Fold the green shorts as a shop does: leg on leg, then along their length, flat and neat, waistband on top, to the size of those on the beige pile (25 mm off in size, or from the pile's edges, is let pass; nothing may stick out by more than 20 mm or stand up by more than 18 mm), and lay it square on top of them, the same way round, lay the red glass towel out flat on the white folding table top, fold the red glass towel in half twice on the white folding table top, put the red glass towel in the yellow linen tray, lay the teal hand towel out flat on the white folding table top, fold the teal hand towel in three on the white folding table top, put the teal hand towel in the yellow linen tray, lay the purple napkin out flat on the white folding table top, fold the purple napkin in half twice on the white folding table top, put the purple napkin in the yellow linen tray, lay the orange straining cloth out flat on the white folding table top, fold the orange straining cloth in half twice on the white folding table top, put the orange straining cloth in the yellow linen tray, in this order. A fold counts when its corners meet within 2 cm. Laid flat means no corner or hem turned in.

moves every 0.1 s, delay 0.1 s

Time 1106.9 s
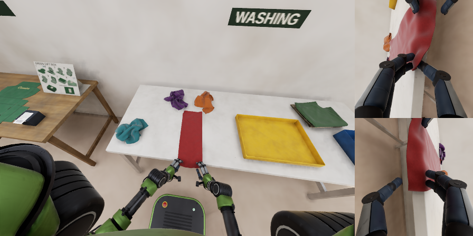C552 R534721312464539585506410544049t500466645i512532647m488532647e554651192 L502715318556539573495590456000t500509647i512494648m488493648e423653218 E508552

R500504503
R501503505
R501502506500500500500
R501501507m500497499
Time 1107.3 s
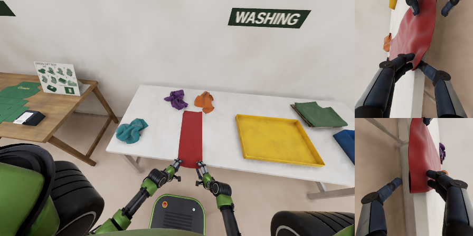C552 R534722313464538585506410543052t500465645i512533647m488536647e554651194 L502715318556539573495590456000t500509647i512494648m488493648e423653218 E508552

R501500507498500500500t500504500i500496500m500494500
R500498506495500501500m500495500
R500496504492500501500t500505500i500495500m500495500
R500494503491500501500t500501500i500498500m500498500
